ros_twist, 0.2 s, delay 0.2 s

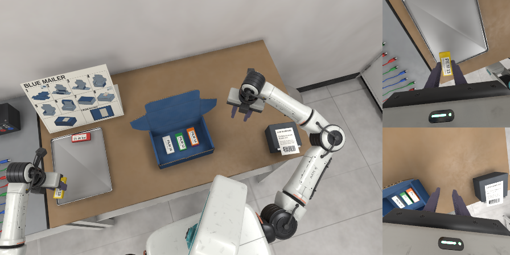R 461 -295 162, 0 0 -100, -58 -82 0, 40. L 422 463 102, 0 0 -100, -33 -94 0, 33. Base. Camera 97 40 1181, 35 -12 -93, -31 -95 1

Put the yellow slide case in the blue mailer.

right_twist: {linear: {x: 0.000, y: 0.000, z: 0.000}, angular: {x: 0.00, y: 0.00, z: 0.00}}
right_gripper: {position: 0.040}
left_twist: {linear: {x: 0.023, y: -0.183, z: 0.024}, angular: {x: -0.03, y: 0.00, z: -1.15}}
left_gripper: {position: 0.025}
cmd_vel: {linear: {x: 0.000, y: 0.000}, angular: {z: 0.00}}
